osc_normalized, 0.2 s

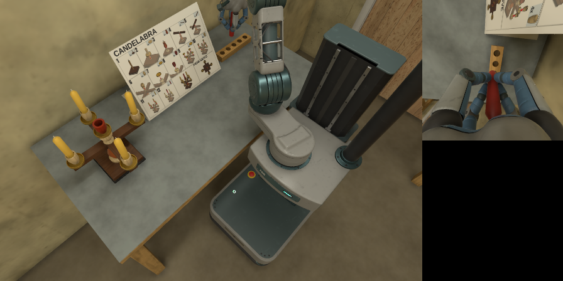R -217 -532 163, 0 -1 -100, -63 -78 1, 16, tips 0 -17 157, 17 0 157, 0 18 158, -18 0 157. Base. Camera 595 137 938, -37 -36 -86, -71 71 1

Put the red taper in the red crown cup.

[0.272, 0.065, 0.194, 0.007, 0.009, 0.093, 0.99, 0.000, 0.013, -0.006, -0.019, 0.000, -0.013, 0.000, -0.014, -0.006, 0.014, 0.000, -0.012, 0.000, 0.000, 0.000]
